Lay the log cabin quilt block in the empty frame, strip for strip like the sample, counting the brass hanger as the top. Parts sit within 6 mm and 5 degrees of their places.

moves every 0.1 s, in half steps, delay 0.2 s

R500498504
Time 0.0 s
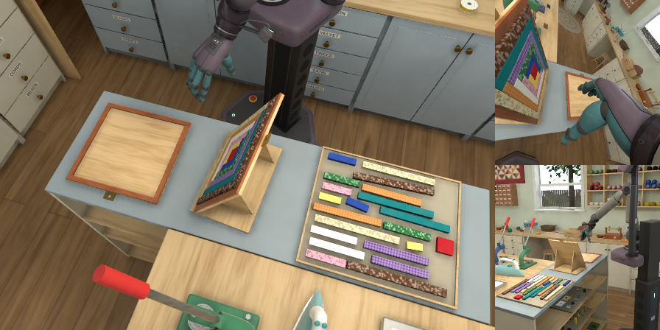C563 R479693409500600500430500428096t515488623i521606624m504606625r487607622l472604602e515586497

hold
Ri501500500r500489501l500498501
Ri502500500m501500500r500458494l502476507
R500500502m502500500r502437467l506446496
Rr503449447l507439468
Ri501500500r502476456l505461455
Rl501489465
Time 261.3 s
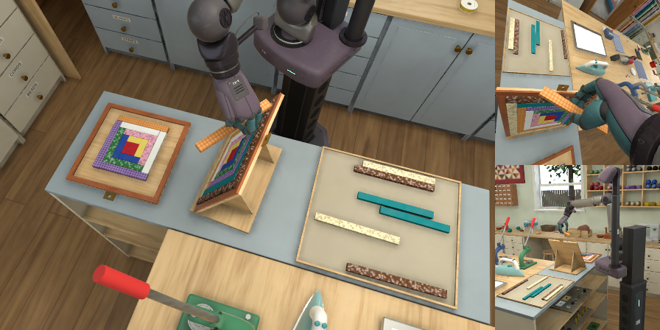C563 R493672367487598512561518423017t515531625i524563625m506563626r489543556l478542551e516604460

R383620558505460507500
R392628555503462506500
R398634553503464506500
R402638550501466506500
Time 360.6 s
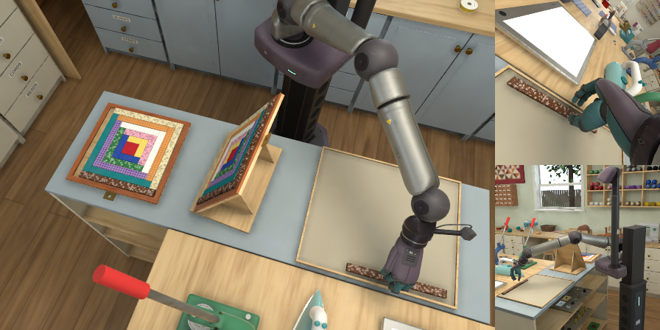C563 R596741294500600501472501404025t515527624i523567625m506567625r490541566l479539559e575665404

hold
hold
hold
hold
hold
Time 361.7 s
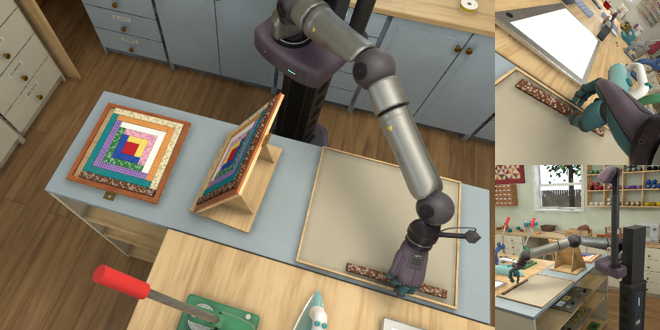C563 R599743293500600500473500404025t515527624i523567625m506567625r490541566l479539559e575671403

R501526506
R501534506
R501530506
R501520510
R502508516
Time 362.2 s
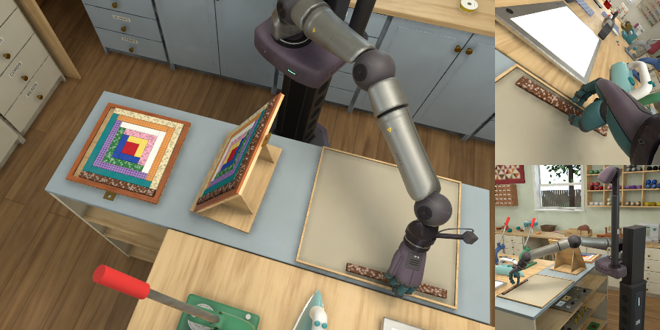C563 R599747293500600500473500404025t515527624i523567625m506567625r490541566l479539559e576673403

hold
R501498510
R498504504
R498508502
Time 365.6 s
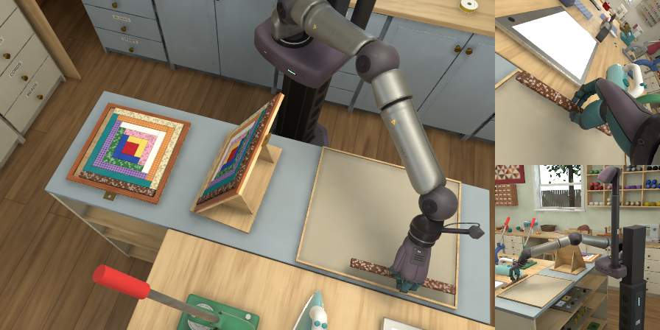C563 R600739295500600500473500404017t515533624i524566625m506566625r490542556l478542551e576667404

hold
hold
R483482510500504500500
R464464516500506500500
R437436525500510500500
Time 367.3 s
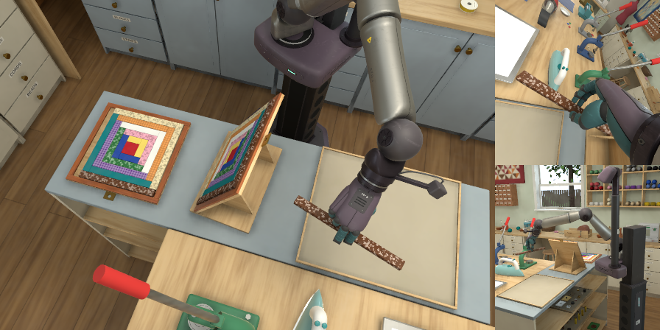C563 R552693312501600500440501420017t515534624i524566625m506566625r490542556l478542551e562625423

R361408562502538500500
R354424565502538498500
R350440569502538498500
R345462574502538498500e468480519
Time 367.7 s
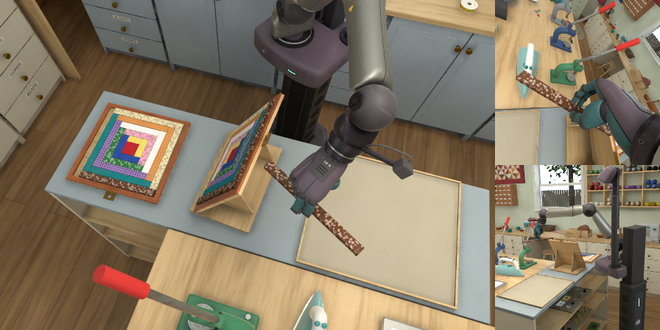C563 R530676320502600501424502435017t515534624i524566625m506566625r490542556l478542551e555618429

R343482578502538500500
R344506582500536500500
R346524582500536500500
R348540582500536500500
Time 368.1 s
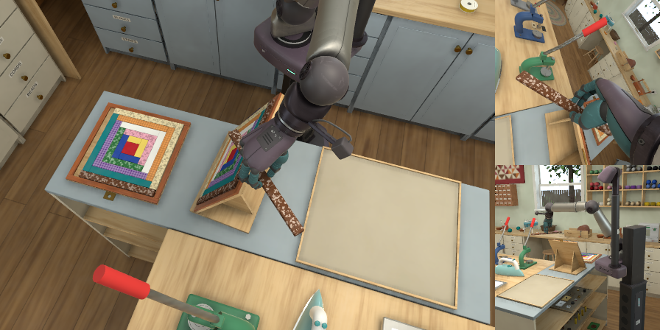C563 R505668332503600501412503453017t515534624i524566625m506566625r490542556l478542551e549614433

R352552583500536500500
R356562583500534500500
R360568584500532500500
R363574582500530500500
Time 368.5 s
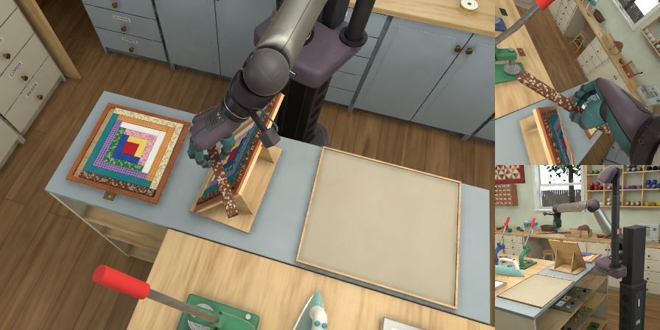C563 R480674345504600501404504472017t515534624i524566625m506566625r490542556l478542551e544613434

R365578580500530498500
R365584580500528498500
R367586580500528500500
R369588581500526500500
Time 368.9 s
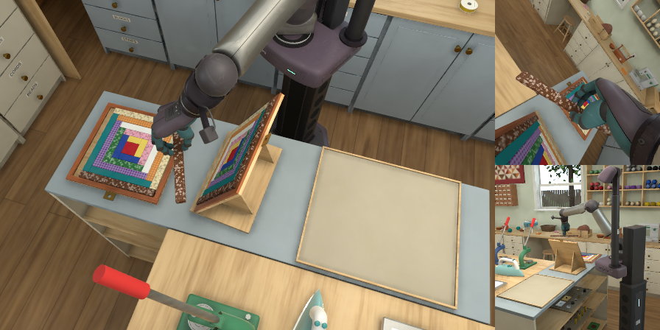C563 R457686357505600500401505489017t515534624i524566625m506566625r490542556l478542551e537615430

R371590581500524500500
R371592581500522500500
R371592579500522500500
R373594579500520500500
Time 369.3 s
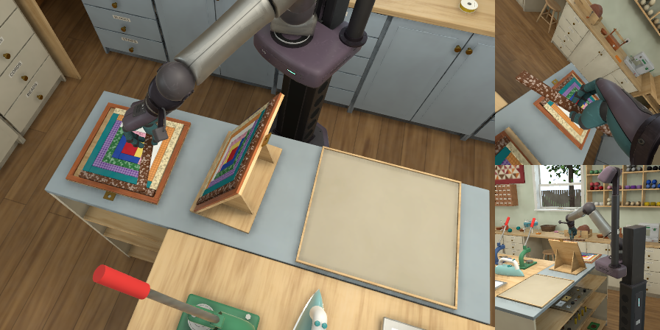C563 R435701370506600500400506504017t515534624i524566625m506566625r490542556l478542551e527620424

R373594579498518500500
R373594579498516502500
R375594579498514502500
R377594577500512502500
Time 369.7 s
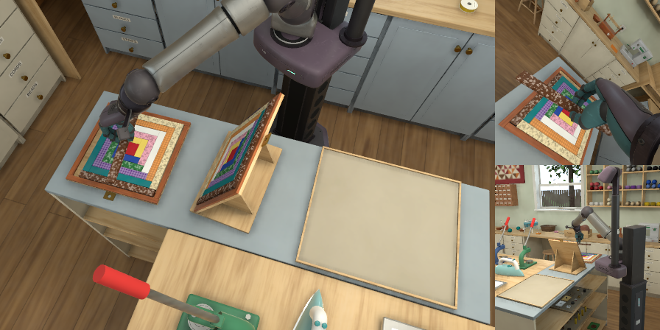C563 R414717382506600500401506516017t515534624i524566625m506566625r490542556l478542551e511629419

R382592574500512500500
R394582567
R409570557500508500500
R431554545
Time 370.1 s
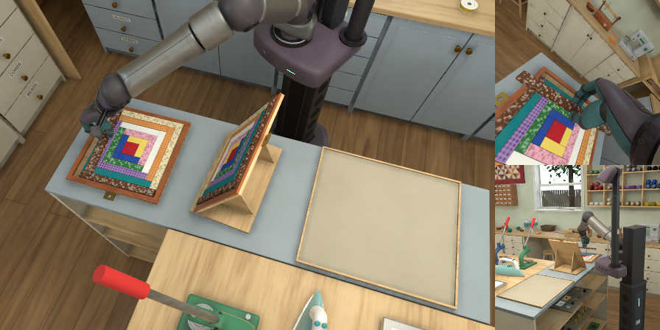C563 R393732394506600499403506523017t515534624i524566625m506566625r490542556l478542551e494641418

R448540533
R470524521
hold
hold
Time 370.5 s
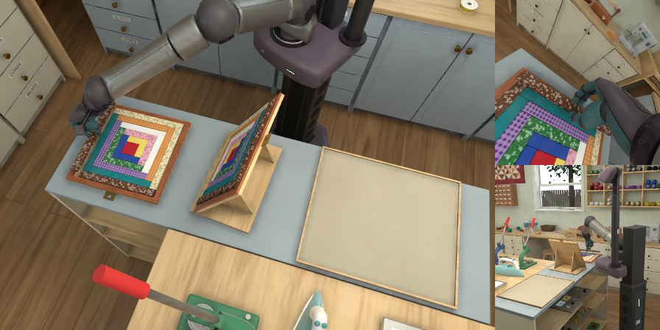C563 R380743402506600499404506527017t515534624i524566625m506566625r490542556l478542551e482651421

hold
Rt502510497r500501499
hold
hold
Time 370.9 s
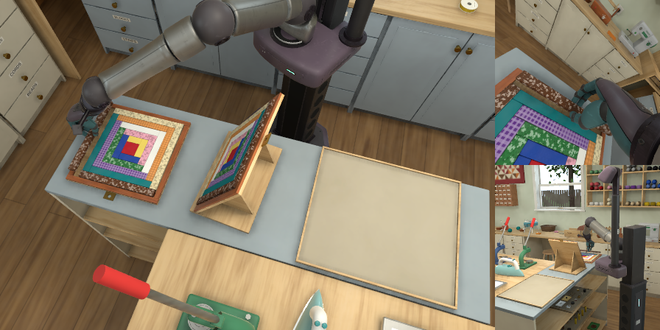C563 R378744404506600499404506527017t515534624i524566625m506566625r490542556l478542551e480653421

hold
R502498500
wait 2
R502508498
R502518496500498500500
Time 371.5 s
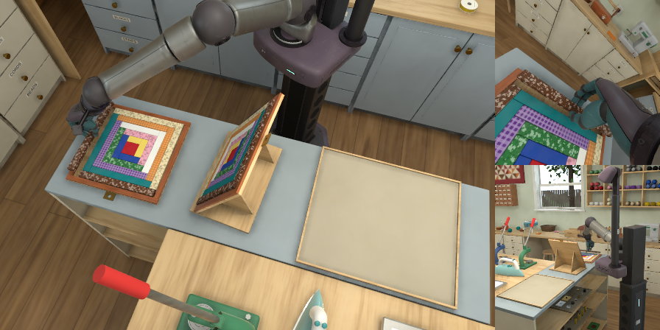C563 R378744403506600499404506527017t516533624i524566625m506565625r490543556l478542551e480653421

R502524496
R502522498
R504514500
R506506501
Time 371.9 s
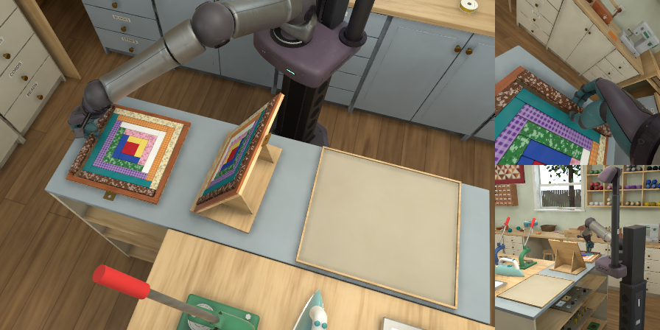C563 R379747403506600499404506526017t516533624i524566625m506565625r490543556l478542551e480654421

R508500499
R508498499
R504498500499500490500
R500500500500500482500
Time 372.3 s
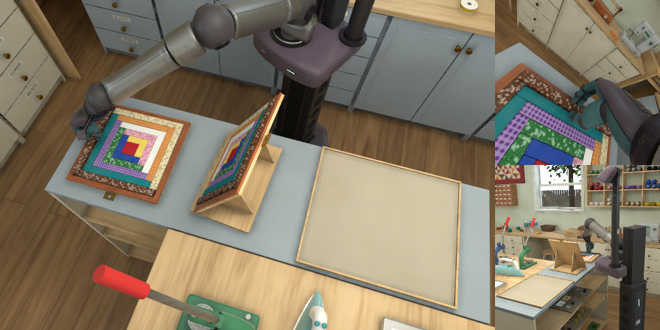C563 R379749402506600499404506526017t516533624i524566625m506565625r490543556l478542551e480655420

R498502502500500482500
hold
R502500500
R502498496
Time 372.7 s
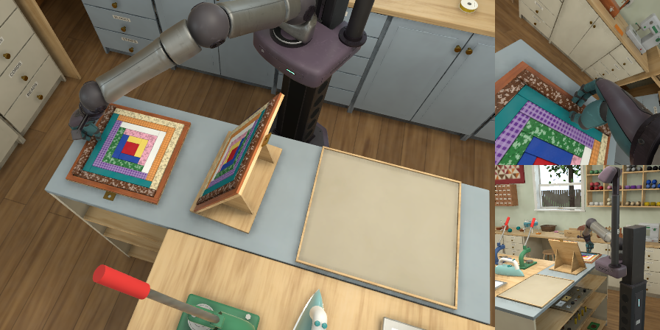C563 R379749402514599499404514526017t516534624i524566625m506565625r490543556l478542551e477656422

R500498496
R501498494
R500498496496500502500
R502498500t500508498i499496499m500496499
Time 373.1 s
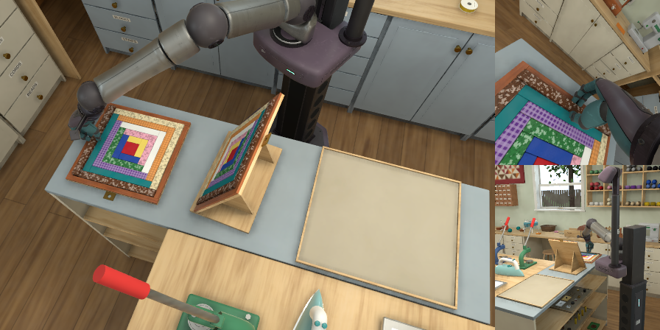C563 R379749402515599499404515526017t516534624i524566625m506566626r490543556l478542551e476657423

R504498502496500502500t500503500i500499500m500499500
Rt500499500i500501500m500501500
Rt500497500i500503500m500503500
hold
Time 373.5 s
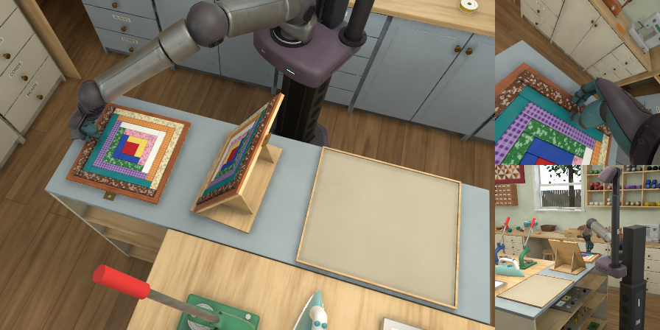C563 R379749401514599497404514526018t516533624i524566625m506566626r490543556l478542551e476656423

hold
R500498502t500496500i500499500m500499500r500498502l500499502
R500498502i500498500r500499504l501498503
Rt500497500r500497505l501498506
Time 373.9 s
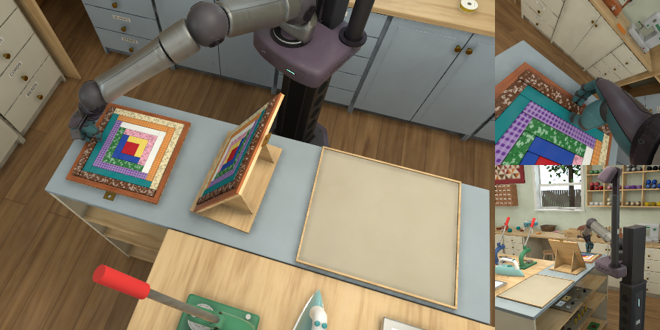C563 R380749401514599497404514525023t515530624i524569625m506569626r490543556l478542551e476656423

Rr500499506
Rt500499500
Rr500501503l500500502
Rr500500502
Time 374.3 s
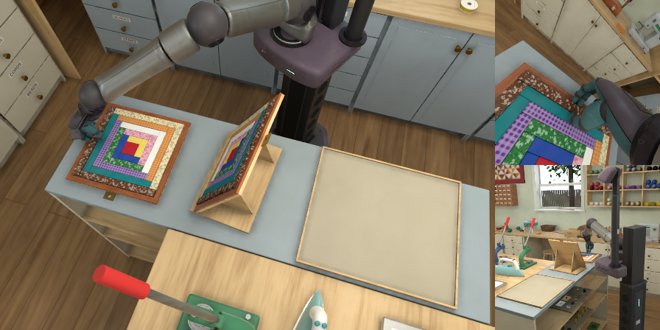C563 R379749401514599497404514525025t515527624i524567625m506567626r490540562l479540557e476656423

R502492502
R502482502
R502470502
R502464502l500500501
R502468502r500500501
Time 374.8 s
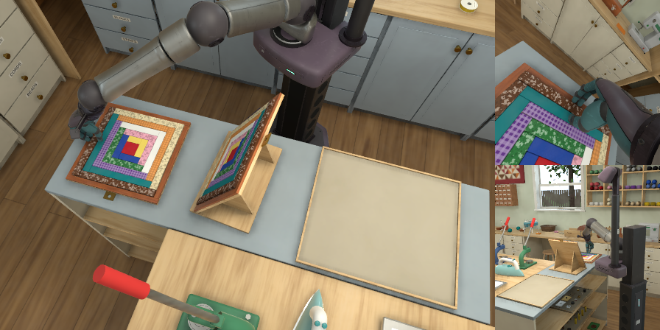C563 R379748401514599497404514525025t515527624i524567625m506567626r490540565l479540558e476656423

hold
hold
hold
hold
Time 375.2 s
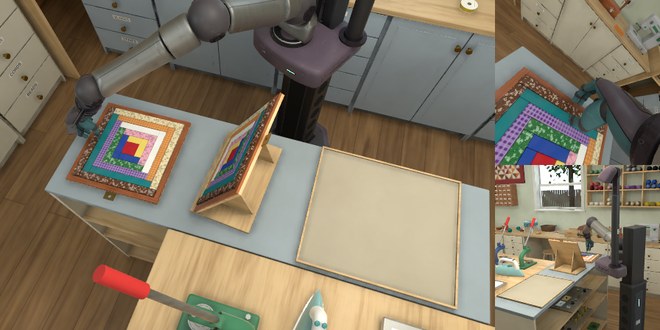C563 R379743401514599497404514526025t515527624i524567625m506567626r490540565l478540559e477653424

R499476490500500504500
R493454475503502510500
R480432444508508523500
R469428416511512533500
R459448395512510539500
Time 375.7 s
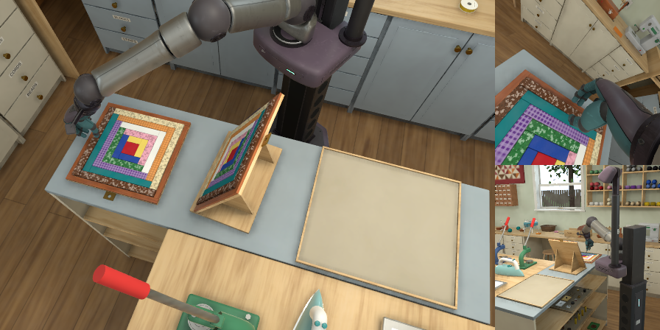C563 R379740400512599497404512526025t515527624i524567625m506567626r490540566l478540559e478652423

R456474389512504539500
R457500395510500535500
R465518414505496527500
R475532435502496518500
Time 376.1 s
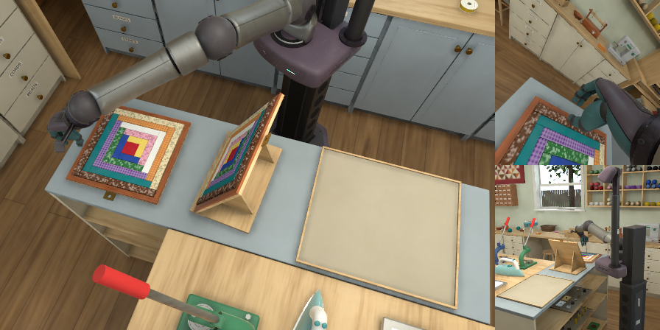C563 R372731385493600504405492531025t515527624i524567625m506567626r490540566l478540559e481663416

R484532458501494512500
R494526477
hold
hold
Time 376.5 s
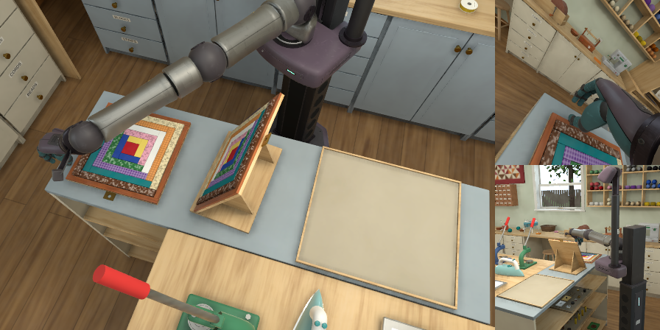C563 R366735372480598507406479529025t515527624i524567625m506567626r490540566l478540559e473683418

hold
R504498502
hold
hold
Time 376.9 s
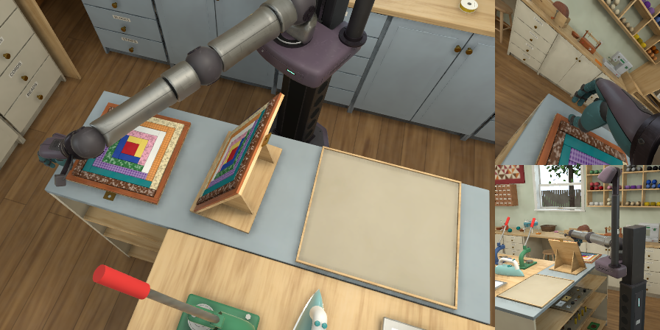C563 R366736371479598506406478528025t515527624i524567625m506567626r490540566l478540559e471688421

hold
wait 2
R504514500500500502500
R504516500
hold
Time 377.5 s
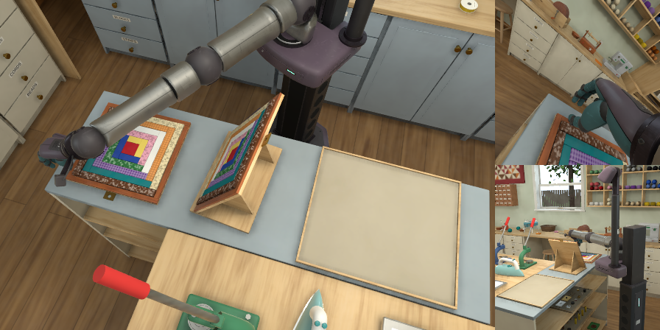C563 R366736371479598506406478528025t515527624i524567625m506567626r490540566l478540559e471688421

hold
hold
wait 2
R500494498494494501500
R499488494487490505500
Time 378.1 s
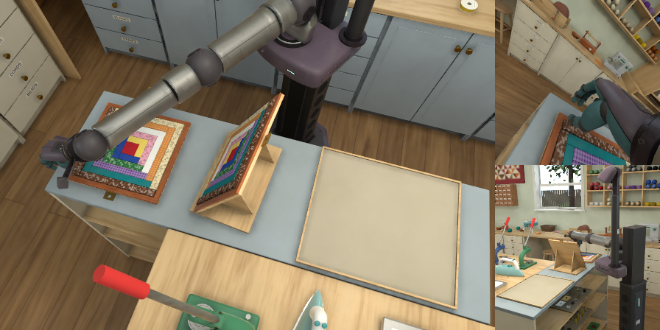C563 R366739370478597506407477528025t515527624i524567625m506567626r490540566l478540559e471690421

R497492490
R501504492498498502500
R500512498
R502512504504502498500
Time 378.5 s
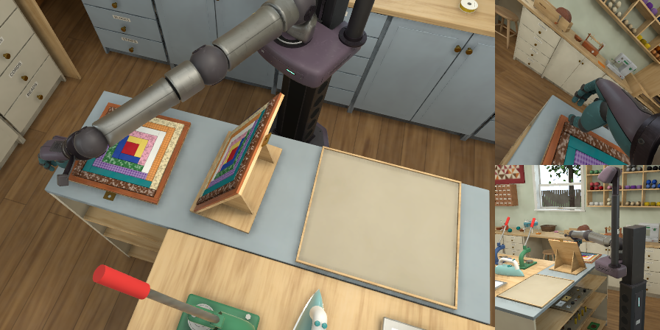C563 R365738369476597501406477525025t515527624i524567625m506567626r490540566l478540559e476682416

R506504505502502500500
R506500505
hold
hold
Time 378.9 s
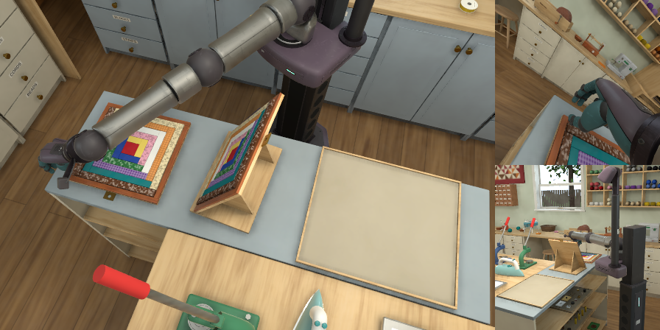C563 R365739368477597502406477525025t515527624i524567625m506567626r490540566l478540559e472689420

hold
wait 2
R506516503
R506520503
R506518505
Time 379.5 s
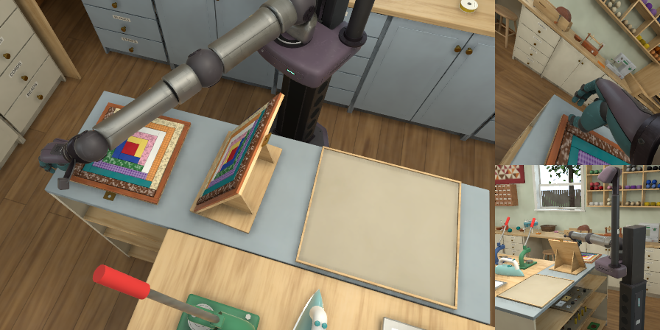C563 R365740368476597503406476526025t515527624i524567625m506567626r490540566l478540559e471690420

hold
hold
hold
hold
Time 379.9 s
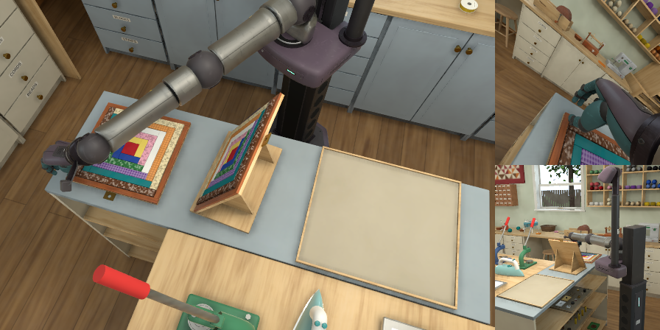C563 R365742368476597503406476526025t515527624i524567625m506567626r490540566l478540559e471691420

hold
R502494502497496506500
R504490504493494509500
R506486505491492513500
R507486507491490513500
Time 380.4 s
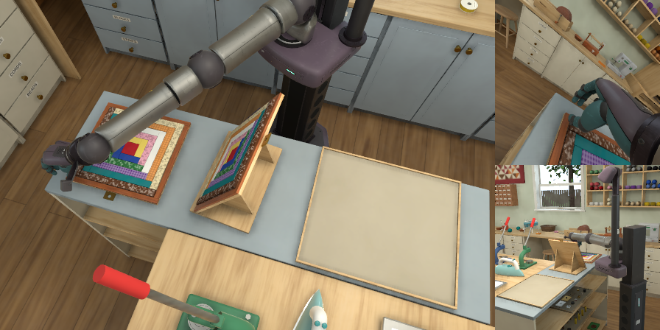C563 R365742368475597502406475525025t515527624i524567625m506567626r490540566l478540559e472690419

R505486507488490515500
R505480507484486520500
R507476507484484522500
R506486505495496508500
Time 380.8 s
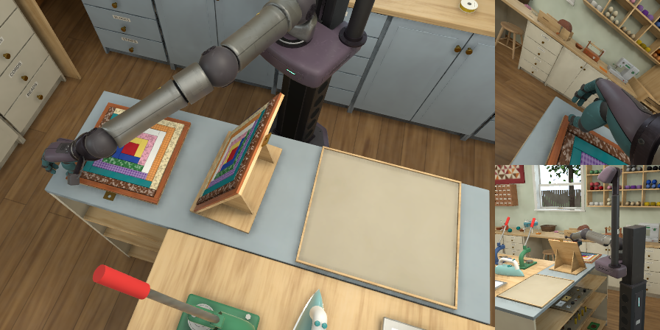C563 R365740368468595495407470521025t515527624i524567625m506567626r490540566l478540559e482678411

R500502498511508489500
R492514495518518478500
R490516495518516478500
R496512500514514481500
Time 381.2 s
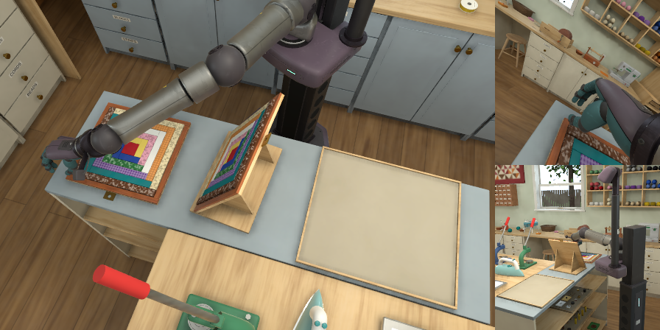C563 R365739368465594493408467520025t515527624i524567625m506567626r490540566l478540559e486675408

R504506504
hold
hold
hold
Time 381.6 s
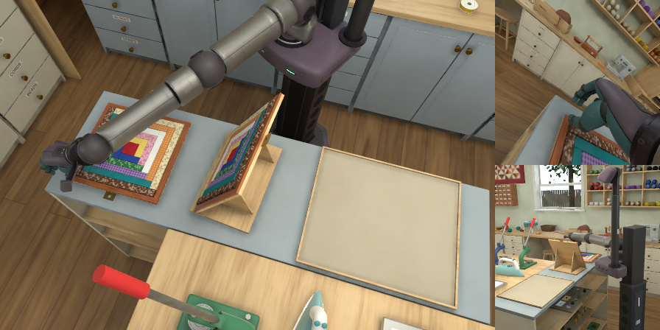C563 R364741368474597503407475525025t515527624i524567625m506567626r490540566l478540559e473689419

hold
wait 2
R504514504500500500500
R506516505
hold
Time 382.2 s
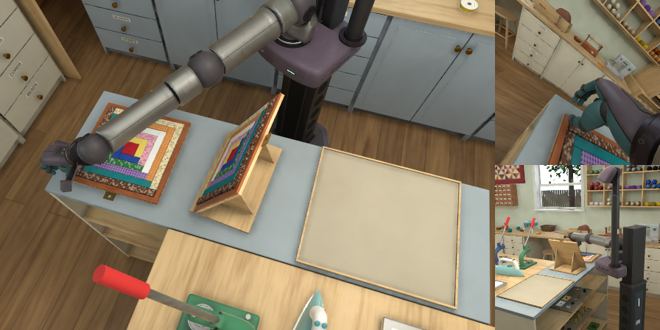C563 R365741368475597503407475525025t515527624i524567625m506567626r490540566l478540559e472690420

hold
R504498504
hold
hold
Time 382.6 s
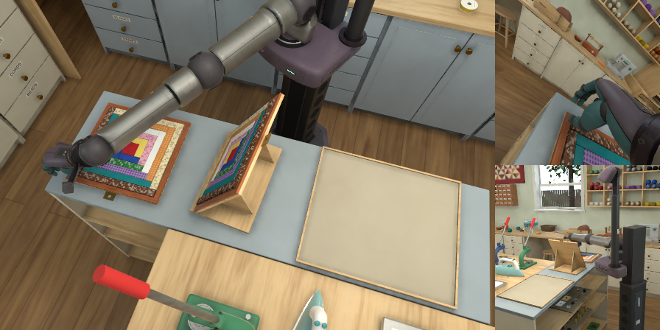C563 R365744368475597503407475525025t515527624i524567625m506567626r490540566l478540559e472692420

hold
R502494502497498506500
R506488505495496512500
R509482507492496515500
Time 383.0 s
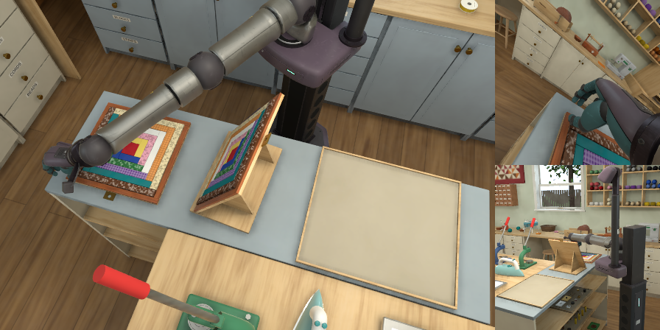C563 R365743368475597503407475525025t515527624i524567625m506567626r490540566l478540559e472692420

R513480509492494517500
R511480509492494517500
R511472511488492523500e567472455
R513466511485492529500e573484453
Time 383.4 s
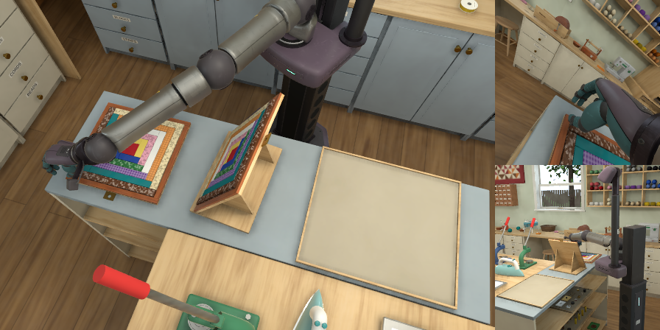C563 R365741368468595499408469524025t515527624i524567625m506567626r490540566l478540559e481681411

R507476507495498513500
R496498500507506489500
R487516495515510471500
R483522494515510469500
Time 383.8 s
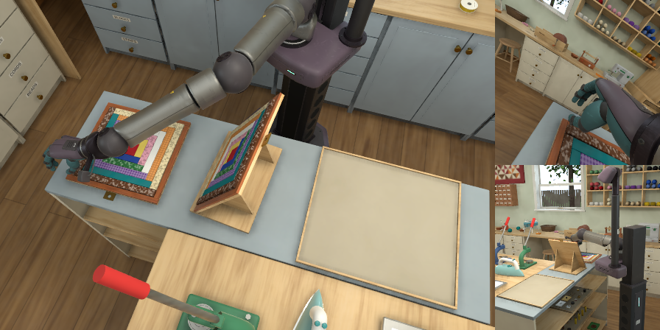C563 R367737369457590492411459522025t515527624i524567625m506567626r490540566l478540559e492677405

R490518497513508475500
R498510502508506485500
hold
R504500504500500496500
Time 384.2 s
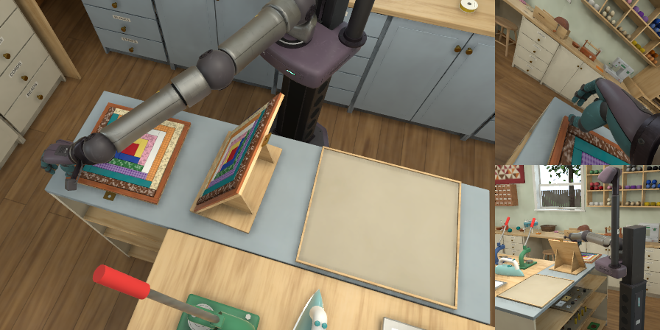C563 R365740367470595502408471525025t515527624i524567625m506567626r490540566l478540559e478685414

hold
hold
hold
R504498504
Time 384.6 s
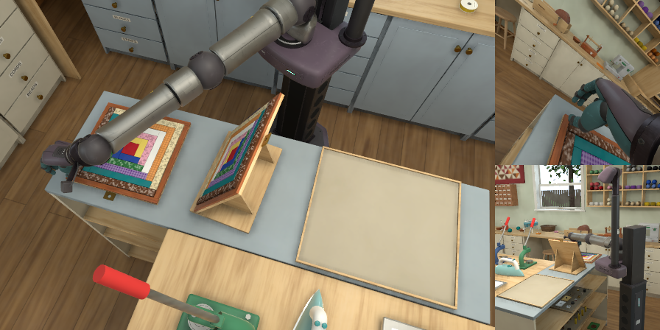C563 R365741368474596504407474525025t515527624i524567625m506567626r490540566l478540559e472691420

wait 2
R504508504
R506514505
R505514507
hold
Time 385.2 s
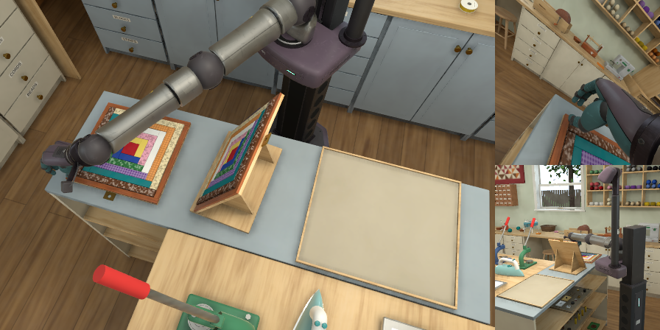C563 R365742368474597504407474525025t515527624i524567625m506567626r490540566l478540559e472692420

hold
hold
hold
hold
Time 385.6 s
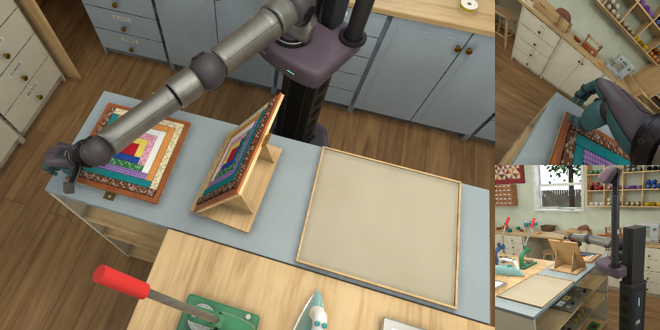C563 R365744368474597504407474525025t515527624i524567625m506567626r490540566l478540559e473691418

hold
R502492502500492500500
R502486502500484500500
R504482502500476498500
R506482503500472498500
R506482501500462498500
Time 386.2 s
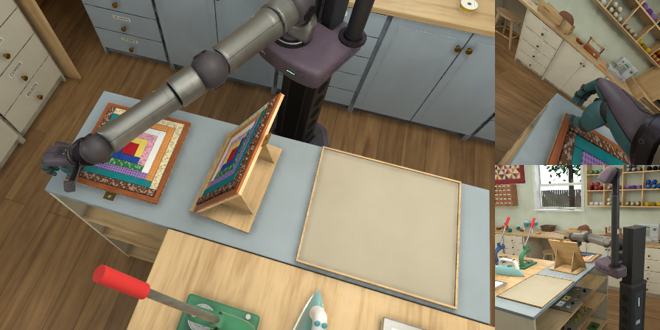C563 R365743368474597503406474520025t515527624i524567625m506567626r490540566l478540559e475687416

R504486498500454498500
R501496494502450500500
R495508491502454500500
R495510493500468500500
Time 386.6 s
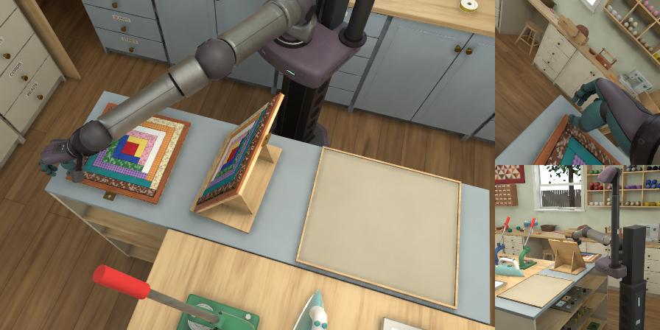C563 R365740367476597498403476499025t515527624i524567625m506567626r490540566l478540559e480675414

hold
hold
R500498502500498500500
R500498502
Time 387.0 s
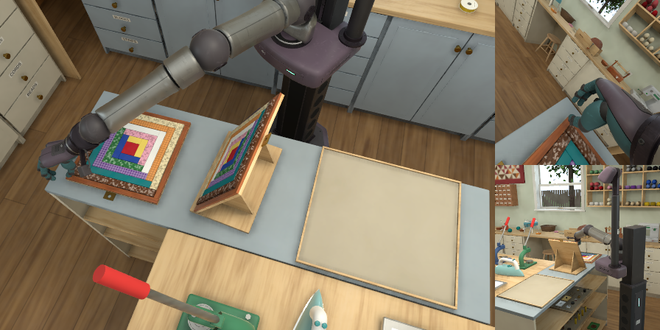C563 R365742366476597494405476482025t515527624i524567625m506567626r490540566l478540559e477670417

hold
hold
R502516502
R500530502
R500538502
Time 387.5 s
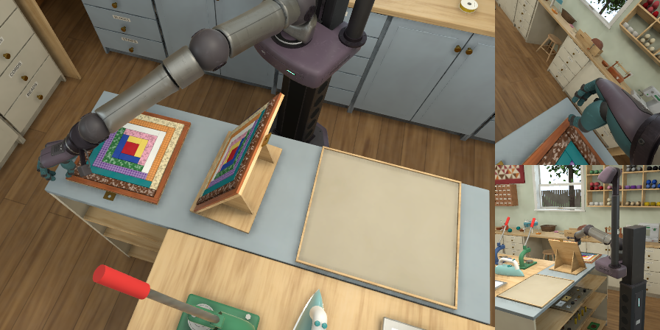C563 R364742366476597494405476482025t515527624i524567625m506567626r490540566l478540559e477670417

R500532502
R502520504500500500500
R503508508
R505502511
